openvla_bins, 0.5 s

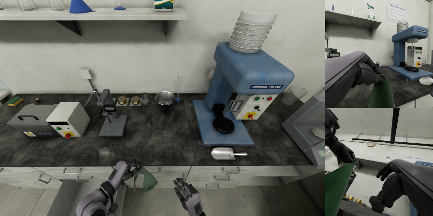R 70 381 613, -57 -42 71, 0 -86 -51, 55, tips 15 12 124, 24 81 125, 5 82 125, -11 40 66, -27 38 59. L -104 278 587, 72 15 68, 0 97 -22, 0, tips 13 -46 124, 21 -52 126, 5 -53 126, -12 -43 55, -28 -40 51. Base. Head 0 46. Camera 1625, 0 -70 -72

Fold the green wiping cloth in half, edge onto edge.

128 128 128 128 128 128 146 128 128 128 128 128 128 128 128 128 128 128 128 128 128 128 128 128 128 128 128 128 0 128 128 128 128 128 128 128 128 128 128 128 128 128 128 128 128 128 128 128 128
